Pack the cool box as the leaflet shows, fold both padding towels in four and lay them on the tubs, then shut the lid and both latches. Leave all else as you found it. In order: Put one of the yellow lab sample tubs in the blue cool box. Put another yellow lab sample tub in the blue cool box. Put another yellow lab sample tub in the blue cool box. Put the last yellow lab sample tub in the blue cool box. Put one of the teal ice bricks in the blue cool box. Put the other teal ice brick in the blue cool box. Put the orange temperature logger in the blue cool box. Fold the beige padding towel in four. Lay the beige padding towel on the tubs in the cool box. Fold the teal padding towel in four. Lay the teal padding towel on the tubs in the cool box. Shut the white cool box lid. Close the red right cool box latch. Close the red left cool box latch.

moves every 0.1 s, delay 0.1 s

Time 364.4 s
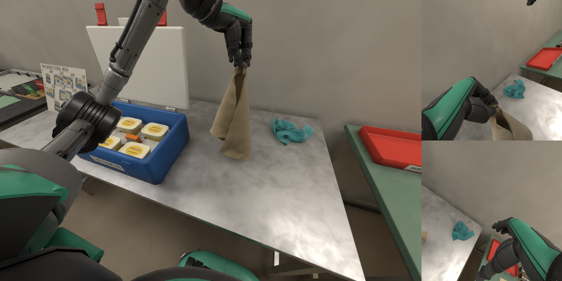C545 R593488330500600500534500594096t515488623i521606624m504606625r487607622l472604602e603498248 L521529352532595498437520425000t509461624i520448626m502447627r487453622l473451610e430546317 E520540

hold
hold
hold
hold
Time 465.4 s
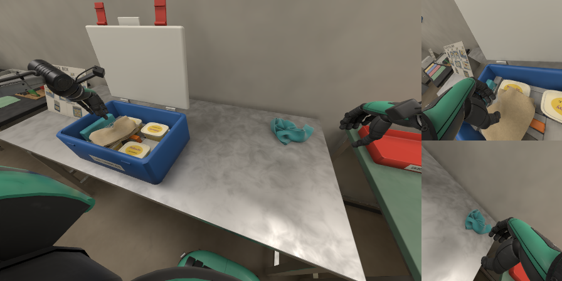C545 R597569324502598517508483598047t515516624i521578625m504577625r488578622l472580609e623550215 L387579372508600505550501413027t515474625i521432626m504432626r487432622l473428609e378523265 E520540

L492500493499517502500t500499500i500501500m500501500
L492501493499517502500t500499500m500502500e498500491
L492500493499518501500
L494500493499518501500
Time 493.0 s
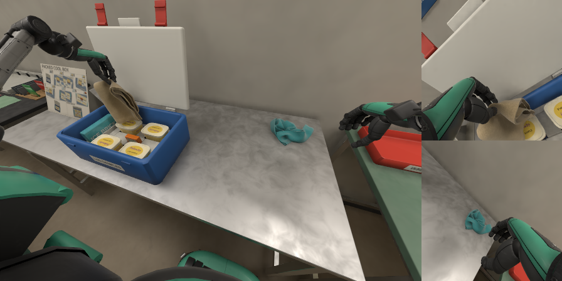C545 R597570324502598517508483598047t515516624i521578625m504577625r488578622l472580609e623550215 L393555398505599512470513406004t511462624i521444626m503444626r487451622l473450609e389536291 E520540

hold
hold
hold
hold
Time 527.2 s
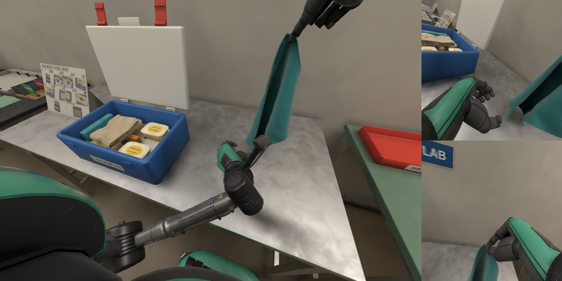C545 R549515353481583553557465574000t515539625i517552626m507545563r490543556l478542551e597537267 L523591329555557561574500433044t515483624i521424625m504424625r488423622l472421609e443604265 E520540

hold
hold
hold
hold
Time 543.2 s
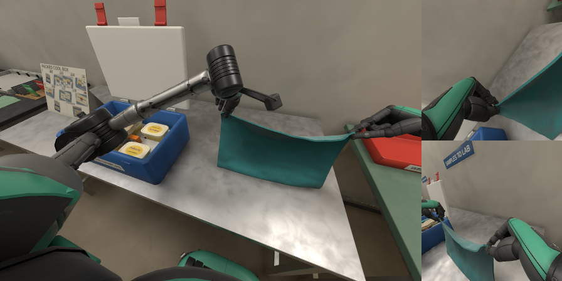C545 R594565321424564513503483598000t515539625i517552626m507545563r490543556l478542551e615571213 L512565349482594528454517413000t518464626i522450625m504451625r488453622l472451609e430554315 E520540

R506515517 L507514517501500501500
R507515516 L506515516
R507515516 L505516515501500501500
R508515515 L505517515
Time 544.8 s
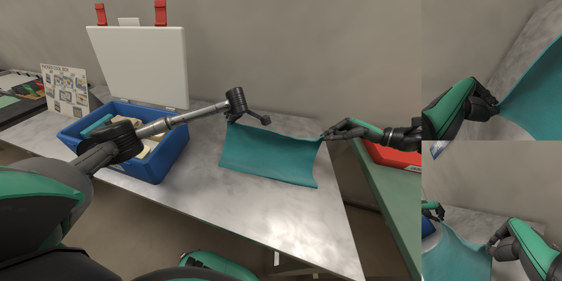C545 R604592346424563513503483598000t515539625i517552626m507545563r490543556l478542551e605573241 L521592375477593530454517413000t518464626i522450625m504451625r488453622l472451609e439562314 E520540

hold
hold
hold
hold
hold
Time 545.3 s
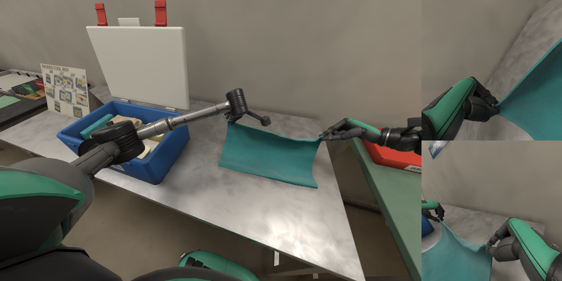C545 R604593347424563513503483598000t515539625i517552626m507545563r490543556l478542551e604573242 L521593376478593530454517413000t518464626i522450625m504451625r488453622l472451609e439562314 E520540

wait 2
R500500502501501499500 L501500503
R501500505502502499500 L502501506
R502501509503504498500 L503501511501500499500
R504501512503505497500 L504501514
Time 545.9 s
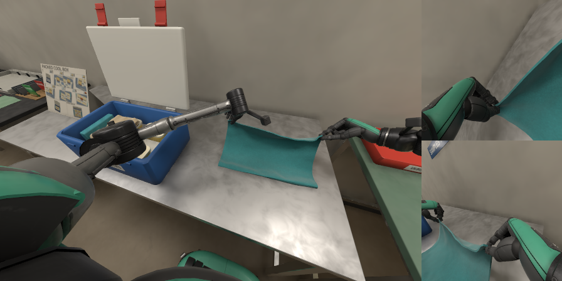C545 R604593348425564516505481598000t515539625i517552626m507545563r490543556l478542551e604573243 L522594377478593530454517413000t518464626i522450625m504451625r488453622l472451609e440562314 E520540

R504501513503505497500 L505500515501500498500
R504500513504506497500 L506499514501500498500
R504501513504506497500 L505499515502500498500
R504501513504506497500 L505500515
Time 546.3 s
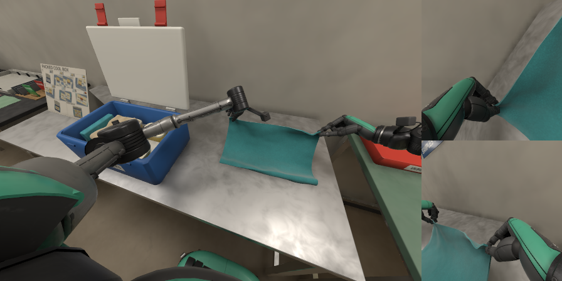C545 R606594354429566525511476596000t515539625i517552626m507545563r490543556l478542551e603573244 L524594383480593531455519413000t517464626i522450625m504451625r488453622l472451609e443562315 E520540

R505501514504506497500 L505502514502500499500
R505501515504506497500 L505503514501500498500e507496502
R505501515504505497500 L505502514501501498500
R505501513503505497500 L504501515
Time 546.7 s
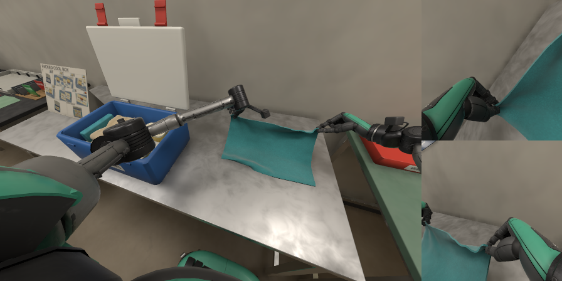C545 R608594361434567534518470594000t515539625i517552626m507545563r490543556l478542551e601574246 L526595390482593533455522413000t517464626i522450625m504451625r488453622l472451609e447561315 E520540

R504500510503505498500 L504501512502500499500
R503500506502504498500 L504500509
R502500503 L502499504501500499500
L500499501
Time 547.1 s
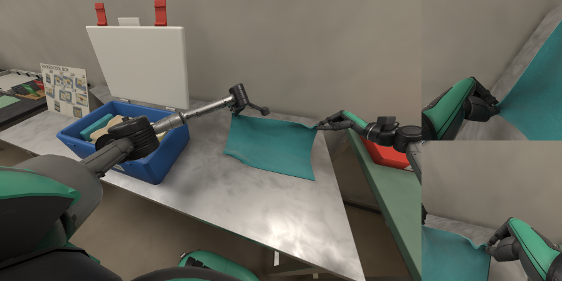C545 R610595364438568540522466591000t515539625i517552626m507545563r490543556l478542551e600574248 L528595394483592534455524414000t517464626i522450625m504451625r488453622l472451609e450560315 E520540

R500499500501500500500
hold
hold
hold
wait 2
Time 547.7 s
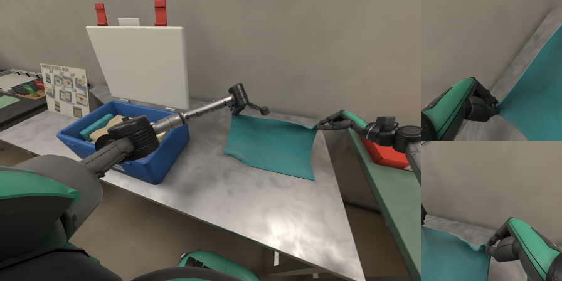C545 R610595365438568541522465591000t515539625i517552626m507545563r490543556l478542551e600574248 L528595394483592534455524414000t517464626i522450625m504451625r488453622l472451609e450560315 E520540

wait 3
R500500502 L501499503
R500500504501501499500 L502499506501500499500
R500500506 L503499510502500498500
R501501507502502498500 L504500513503501497500
R502500508502502498500 L505500514503501497500
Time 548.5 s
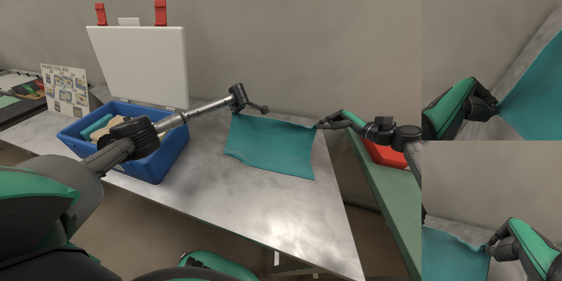C545 R610595366439568542523465591000t515539625i517552626m507545563r490543556l478542551e599573249 L528595397484592535455525414000t517464626i522450625m504451625r488453622l472451609e451560316 E520540

R503500508502502498500 L505500513503500497500
R503499508502502498500 L505500513503500497500
R502499508502502498500 L505500512503501497500
R502499507 L503499510503501498500
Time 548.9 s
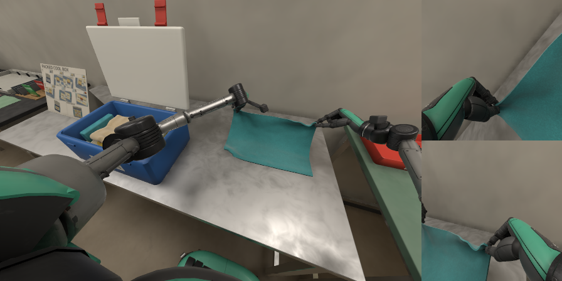C545 R611595370442568545524461589000t515539625i517552626m507545563r490543556l478542551e598572252 L531595403488591539456530416000t517464626i522450625m504451625r488453622l472451609e454560315 E520540

R502498505502501499500 L502498507502500498500
R501499502 L501499504
hold
hold
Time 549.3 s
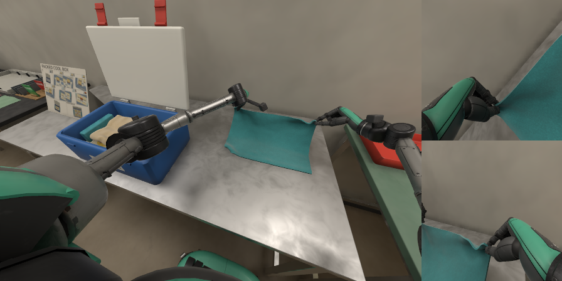C545 R612595372444568547525459588000t515539625i517552626m507545563r490543556l478542551e597571254 L532595406491591541457534416000t517464626i522450625m504451625r488453622l472451609e457559315 E520540

hold
hold
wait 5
R500499501 L501500503501500500500
R501499502 L503500505502500499500
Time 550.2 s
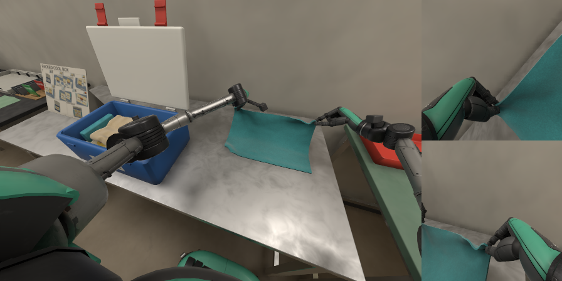C545 R612595372444568547525459588000t515539625i517552626m507545563r490543556l478542551e597571254 L532595406491591541456534417000t517464626i522450625m504451625r488453622l472451609e457559315 E520540

R501500504501501500500 L504499508502501498500
R502500505502501499500 L505499510503501497500
R502499506502502499500 L505499512504500497500
R503499506502502499500 L505500513504500497500
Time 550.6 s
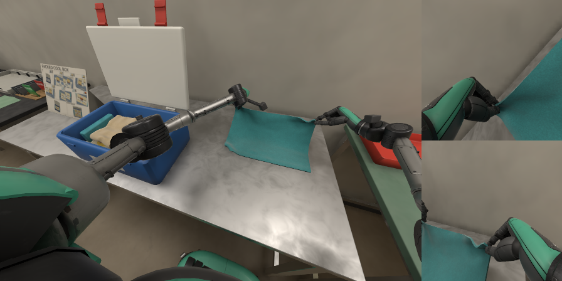C545 R613595374445568549525457587000t515539625i517552626m507545563r490543556l478542551e596570256 L534595410494589545457538418000t517464626i522450625m504451625r488453622l472451609e459559315 E520540

R502500506502501500500 L506500513503501497500
R502500506502501500500 L506500512503501497500
R501500505 L505500509503500497500
R500501503501501499500 L503499507503500498500
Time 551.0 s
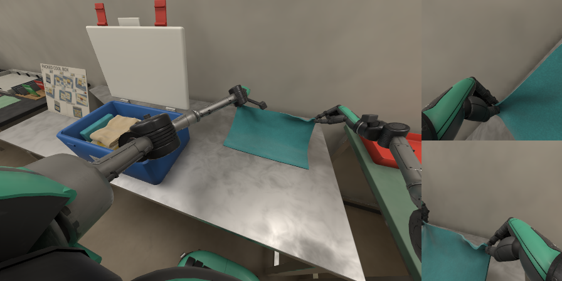C545 R614595376446566552527455585000t515539625i517552626m507545563r490543556l478542551e594567259 L536595415498588548458543420000t517464626i522450625m504451625r488453622l472451609e464558314 E520540

L501499504
hold
hold
hold
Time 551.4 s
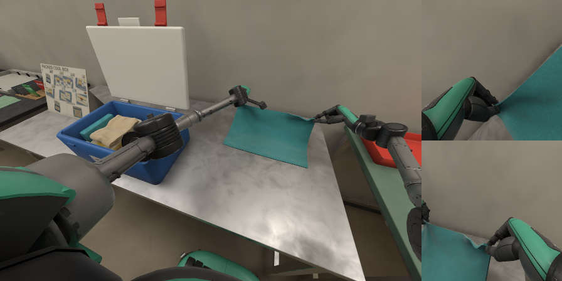C545 R614595377447566553527454585000t515539625i517552626m507545563r490543556l478542551e594567259 L537595417499587550458545421000t517464626i522450625m504451625r488453622l472451609e467557314 E520540

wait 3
R498500497500498500500 L498500497499500500500
R496500493499497499500 L497500493498500501500
R494500489499495499500 L494500488498499502500
R493501486498493498500 L492499484498499503500
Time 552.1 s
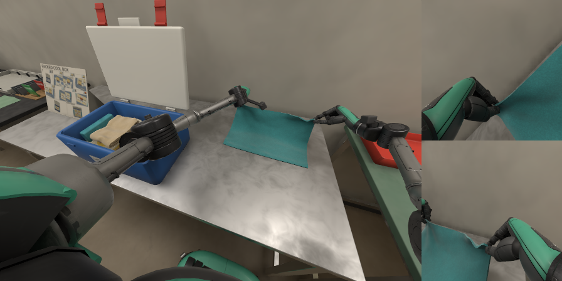C545 R613595375446567551524455586000t515539625i517552626m507545563r490543556l478542551e594568258 L536596415498587549458543420000t517464626i522450625m504451625r488453622l472451609e465558314 E520540

R493501485498492498500 L491500483497499504500e480503503
R492501485498491498500 L491501483496500504500e482501503
R492502484499491498500 L491502483496500504500
R492502484499491498500 L491502483496499503500
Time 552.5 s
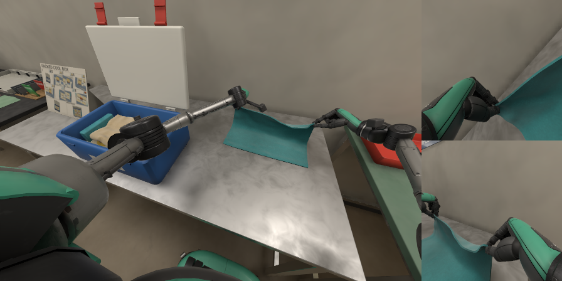C545 R610596369443570542513457589000t515539625i517552626m507545563r490543556l478542551e596570255 L532596408493589545457538418000t517464626i522450625m504451625r488453622l472451609e457559315 E520540

R491504484498491498500 L491502484497499503500
R492503485498491497500e507500492 L491502485497499504500
R493503485499491496500e507500492 L491503484497499504500
R493505485499491496500 L492504483497499504500
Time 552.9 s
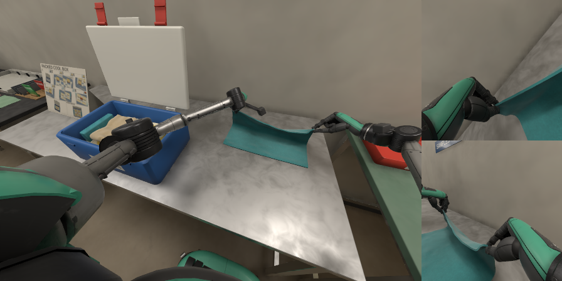C545 R606598362441573534500458591000t515539625i517552626m507545563r490543556l478542551e598572251 L529597401488590541456532416000t517464626i522450625m504451625r488453622l472451609e452561315 E520540

R494505485499491496500 L492505483498500504500
R494505485499491496500 L491507483498500504500
R494505485498490496500 L492507483497499503500
R494506485498490496500 L494507484497499503500
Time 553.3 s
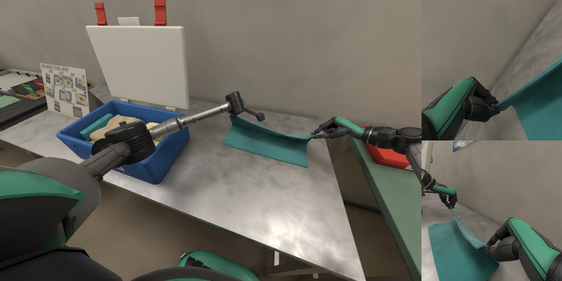C545 R604600356442577525486460590000t515539625i517552626m507545563r490543556l478542551e600572249 L525599394484591538455528415000t517464626i522450625m504451625r488453622l472451609e447563314 E520540

R494507486499490496500 L495508484498499504500
R493509486500491496500 L495510484498500504500
R493510487500491495500 L494510485498500504500e494501499
R493511488500490495500 L494510486497499503500
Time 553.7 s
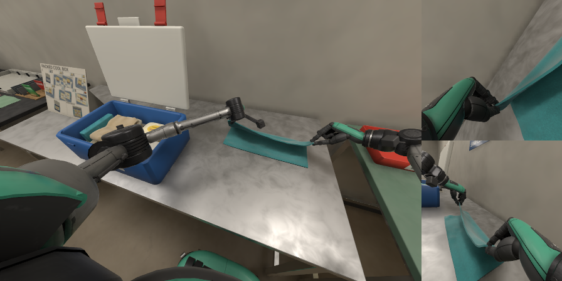C545 R601604350444581517472462588000t514539625i517552626m507545563r490543556l478542551e601573248 L523603387479591536454523414000t517464626i522450625m504451625r488453622l472451609e444565313 E520540

R494511489500490495500 L494510487498499503500
R494512489501491495500 L494512487498500503500
R495512489501491494500 L495514488498500503500
R495512490501491494500 L496514489497500503500
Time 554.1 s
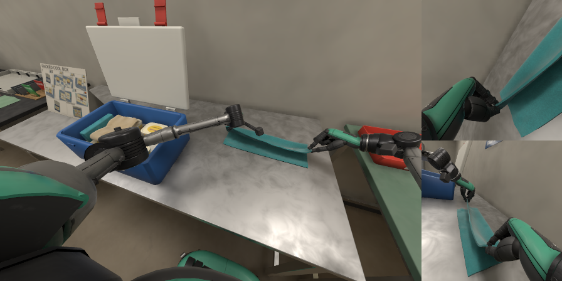C545 R599609345448585510457464583000t514539625i517552626m507545563r490543556l478542551e601573247 L520608382475591533454519413000t518464626i522450625m504451625r488453622l472451609e442566312 E520540

R495513492501491495500 L496516490497500503500
R494515492501492496500 L496517491498500503500
R495515494501493497500 L496519493498499502500
R497515495501494497500 L497518494498499502500
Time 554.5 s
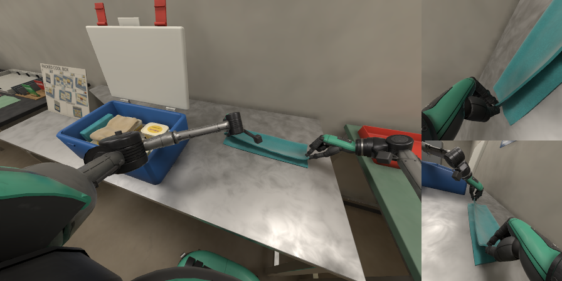C545 R597615341453588506445466576000t514539625i517552626m507545563r490543556l478542551e600574248 L518615378471591530454514412000t518464626i522450625m504451625r488453622l472451609e441568311 E520540

R498513496501495497500 L498516495
R499510497500496497500 L499511497
R499505498
R499501499500499500500 L500501499
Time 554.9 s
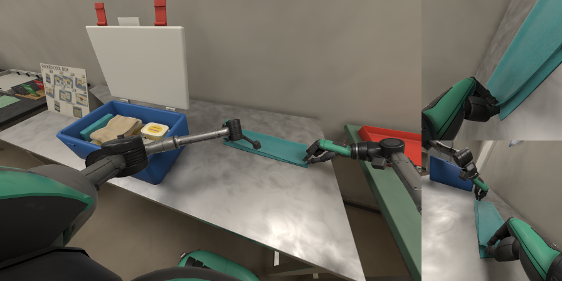C545 R596620340457590504439468572000t514539625i517551626m507545563r490543556l478542551e599574249 L518620376469591528454512412000t518464626i522450625m504451625r488453622l472451609e441571310 E520540

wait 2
L500500500
hold
L499500498
R499500499 L498499497501500500500
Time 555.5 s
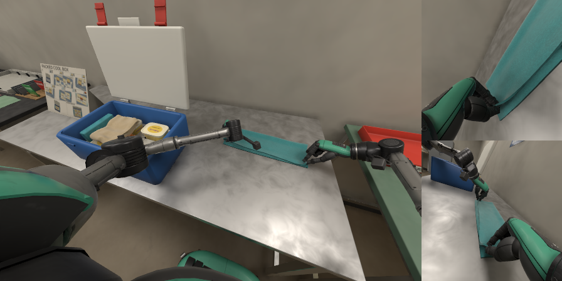C545 R596620340456590503439467572000t514539625i517551626m507545563r490543556l478542551e598574250 L518621376470591528454512412000t518464626i522450625m504451625r488453622l472451609e441571310 E520540

R499500498 L497500495
R499500497 L497500494502500499500
R499499497 L497500494e493499500
L498500495
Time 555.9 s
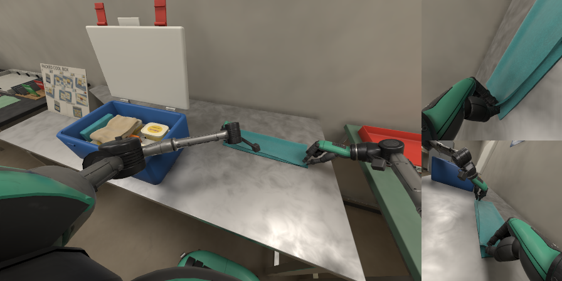C545 R596620339456590503439467572000t514539625i517551626m507545563r490543556l478542551e599574249 L517621374470591530454514412000t518464626i522450625m504451625r488453622l472451609e440571309 E520540

R500499499 L499500497501500500500
hold
hold
hold
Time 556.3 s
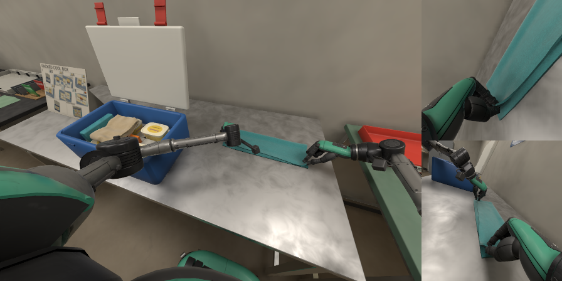C545 R596620338456590503439467572000t514539625i517551626m507545563r490543556l478542551e599575248 L516621373471590531454515412000t518464626i522450625m504451625r488453622l472451609e438571309 E520540

Rt503523490i504479490r500500501l500500501 Lt500475490i497511495m501505497r500498500l500499500
R500499499t502509496i502493497m500499504r500499504l501498502 L500499500t499489495i498499499m500495499r500493500l499493501
Rt501493499i499512501m500500506r500497508l500499504 Lt498505498i499487500m500482501r499483500l499483501
Rt501487500i498516500m500498508r500498505l500498505 Lt499512499i501484500m500486500r500481500l500480500
Rt500486500i497516499m500499508l500499504 Lt498514500i501484499m501486500r500485500
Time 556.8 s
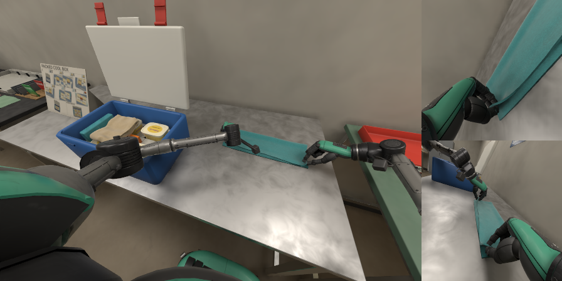C545 R596620338456590504439467572000t515537624i517556626m507544568r490541561l478540554e599575247 L516621373471590531454515412007t516464624i521443625m504441626r487443622l471440610e438571309 E520540

Rt500490500i499509499m500500502r500500502l500500502 Lt499509500i500491499m500493499l501494499
Rt500497500i500502500m500500502r500499503l501500502 Li500497500m500496500l501498499
Rm500500501r500500502
Rr500500502 L499499499
R500498499l500500502 L499498498i500501500
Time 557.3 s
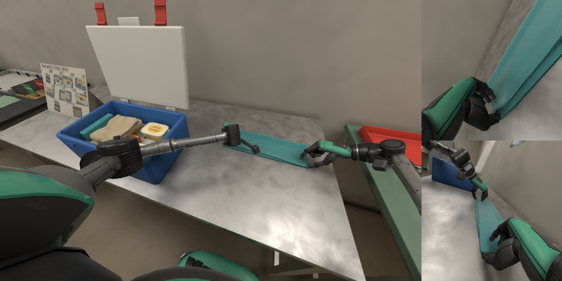C545 R596620338456590503439467572015t515526625i515568626m507543573r490540565l479539558e599575247 L516621373471590531454515412029t515475624i521431625m504431625r487432622l472429609e438571309 E520540

hold
hold
R500499500
L500499500
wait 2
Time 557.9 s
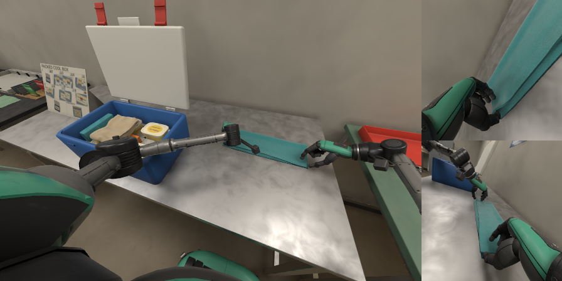C545 R596619338456590503439467572014t515526625i515568626m507543574r490540566l478539560e599575247 L516620373470590531454515412029t515475624i521432625m504431625r487432622l472429609e438571309 E520540

hold
R501497497500501500500 L499498498
R503493495500502499500 L499495495499501499500
R506489492499502499500 L498491493499501498500
R507487490499503499500 L497488491499501498500
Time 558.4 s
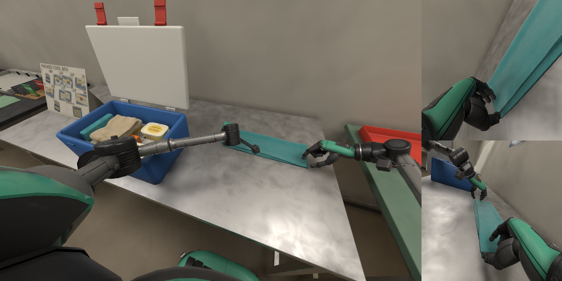C545 R597618337457590504440468573014t515526625i515568626m507543574r490540566l478539560e600576245 L516619371472591531454515413029t515475624i521432625m504431625r487432622l472429609e437571309 E520540

R506486490499504499500 L497487492498502498500
R505484490500505498500 L498487493498504497500
R503483491500506498500 L499486496497506497500
R502483491500506499500e510500478 L500486496497506497500
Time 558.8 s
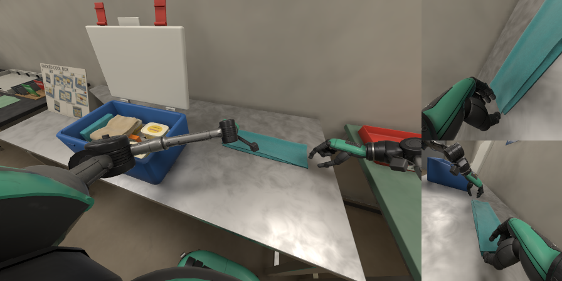C545 R599612333460591506444470577014t515526625i515568626m507543574r490540566l478539560e604577238 L515614368476592530451515414029t515475624i521432625m504431625r487432622l472429609e433570309 E520540

R502483491500506499500 L502485496498506497500
R503483491500506498500 L504486495498506497500
R502483491500506498500 L505486496498506498500
R500483492500505499500 L506487497498506498500
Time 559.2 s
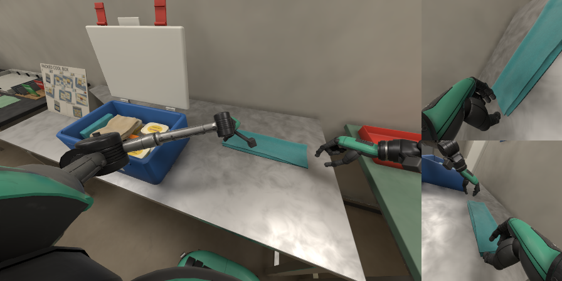C545 R600605329463592509450472582014t515526625i515568626m507543574r490540566l478539560e608577229 L516608367482594528444514418029t515475624i521432625m504431625r487432622l472429609e429567309 E520540

R499486494500504499500 L506489498498505498500
R499490496500503499500 L504492499498503499500
R499495497 L502495499
hold
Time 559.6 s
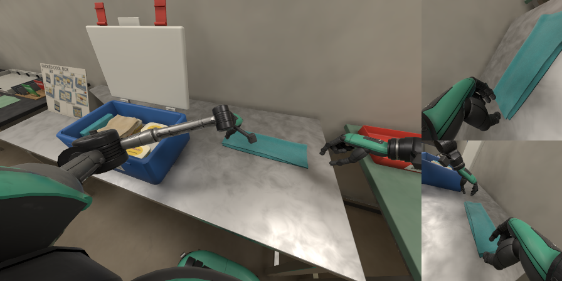C545 R600600327465593511454472584014t515526625i515568626m507543574r490540566l478539560e610576224 L519604366486595527440513421029t515475624i521432625m504431625r487432622l473429609e428566310 E520540

hold
L500500500
R500499500 L500500500500501499500t500503500i500496500m500496500r500496500l500496500
R500496499500501500500 L504498499500504500500t500509500i500491500m500491500r500490500l500492500
R500492498500502499500 L509495497499507500500t500514501i500486500m500486500r500489500l501489500
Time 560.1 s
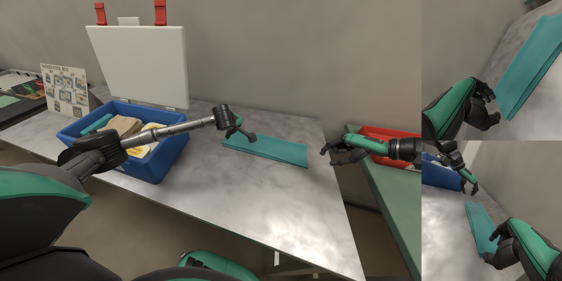C545 R600599327465593511454472584014t515526625i515568626m507543574r490540566l478539560e610576223 L519604366487595527439513422032t515477624i521430625m504430625r487430622l472427609e428566310 E520540

R500488496500503498500 L515491496499511500500t500517500i500483500m500484500r500487500l501486500e504492505
R500485493499503498500 L518490495498514500500t500513500m500487500r500487500l500489500
R499484492499503498500 L519490495498516500500m500493500
R499484492499503497500 L520491496497517500500
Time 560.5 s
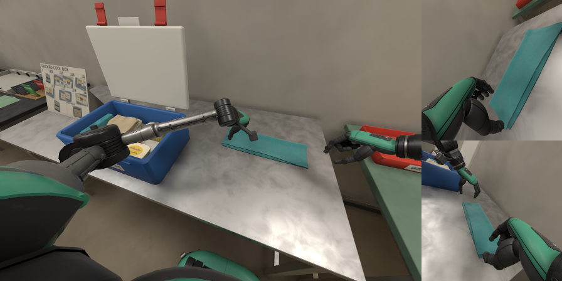C545 R600594325468594512457474586014t515526625i515568626m507543574r490540566l478539560e612574221 L525601364490596527427511433067t515494624i521412626m504412625r487413622l473411609e429563312 E520540

R499484492500503497500 L520491497497517500500l500499500
R499483491500503498500 L520491498498516501500l500498500
R499483491500503498500 L520490497498516500500
R500483492499503498500 L519491497498517500500
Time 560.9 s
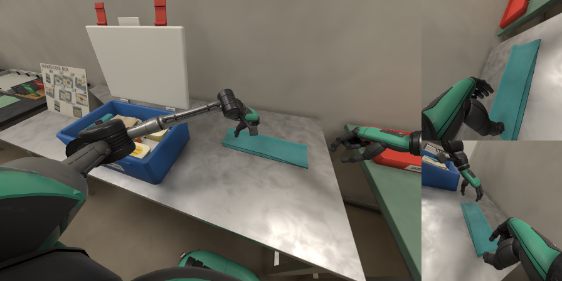C545 R600588322472595513460476588014t515526625i515568626m507543574r490540566l478539560e614572216 L534597363495597525413508452070t515496624i521411625m504411625r487410622l473410609e434561314 E520540

R500483492499503498500 L519492498498517500500
R500483492500503497500 L519494499498516500500
R500484492500504497500 L519494500498516501500
R499483492499504498500 L518494499498516501500
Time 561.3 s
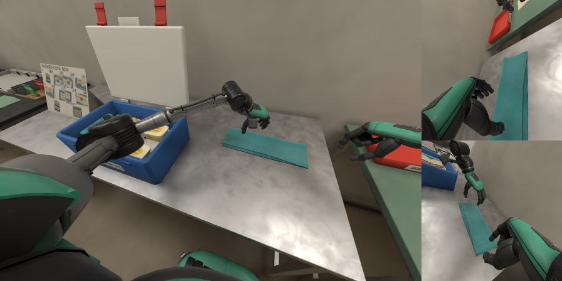C545 R600581318476596514463478590014t515526625i515568626m507543574r490540566l478539560e616568213 L542594362501597523404507474070t515496624i521411625m504411625r487410622l473411609e439558316 E520540

R499483492499503498500 L518494499499517501500
R499483492499503498500 L518495500500517501500
R499483492500503498500 L518495500500516502500
R499483491500503498500 L517495500500516502500
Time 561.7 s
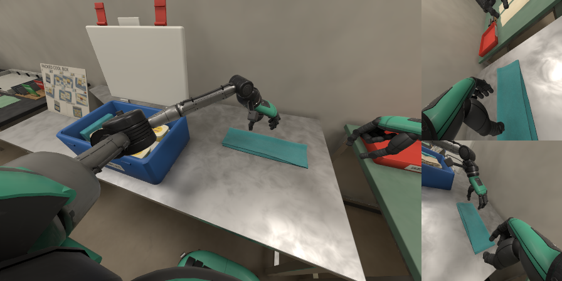C545 R600574315480597514468480592014t515526625i515568626m507543574r490540566l478539560e618564210 L550592362504598521400505497070t515496624i521411625m504411625r487410622l473411609e448556317 E520540

R500483491499503497500 L517496500500516502500
R500483492499503497500 L518496501500517502500
R501483493500503498500e505486493 L518496501500517502500
R501484493500503498500e504487493 L517496502500516502500
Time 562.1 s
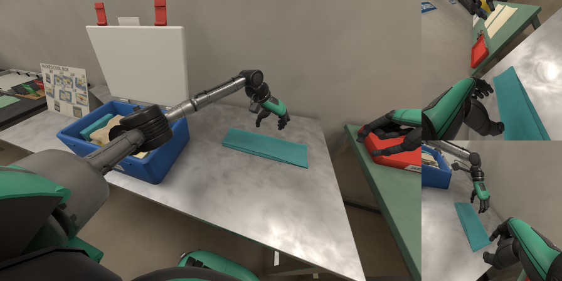C545 R600567312484598514471481594014t515526625i515568626m507543574r490540566l478539560e620560207 L557591362506598519402501521070t515496624i521411625m504411625r487410622l473411609e460553317 E520540

R501487493499503498500e503491496 L514497502500513501500
R500491495 L511499501500509501500
R499495498500501499500 L505501500500505501500
hold
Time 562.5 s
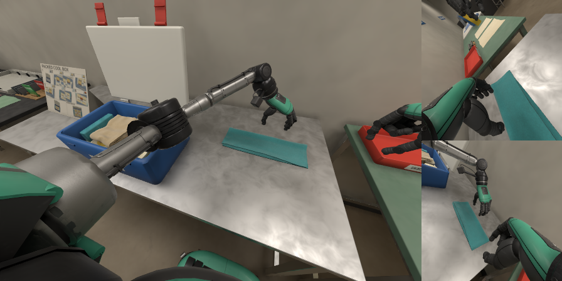C545 R600563310487598514474483595014t515526625i515568626m507543574r490540566l478539560e621556205 L563590363507598517407500537070t515496624i521411625m504411625r487410622l473411609e473548314 E520540

hold
hold
R500502500 L500501501
R500508501e500509503 L501507502e504513499
